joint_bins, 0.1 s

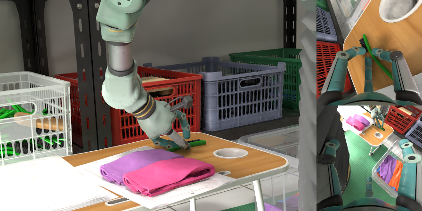R joints 10 42 -42 115 95 -48 66, 356 -54 455, 18 87 -46, 91 -32 -25, 142, tips 0 -82 147, 71 41 147, -71 41 147. L joints 47 41 -112 32 19 42 107, 552 419 277, 62 -41 -67, -73 -60 -31, 19, tips 0 16 146, 16 -10 146, -14 -11 146. Torso joints 30. Camera -608 178 594, 95 24 -19, 24 -97 -5

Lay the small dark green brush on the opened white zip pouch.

128 128 128 128 128 128 128 255 128 128 128 128 128 128 128 128 128 128 128 128 128 128 128 128 0 128 125 126 124 131 125 132 130 125 128
